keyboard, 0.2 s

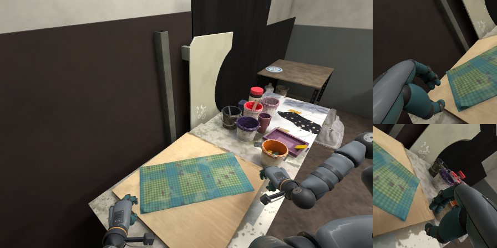R 317 652 479, 7 93 36, -15 -35 93, 27, tips 15 26 124, 23 68 125, 6 68 125, -10 40 66, -21 39 60. L -214 652 369, 3 84 53, 21 52 -83, 28, tips 15 -25 124, 24 -68 125, 6 -68 125, -10 -41 66, -22 -39 60. Camera 803, -2 58 81, 100 3 0

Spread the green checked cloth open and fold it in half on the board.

R> d10 r37 s12 k2 x1 L> a3 r36 s15 k2 x1
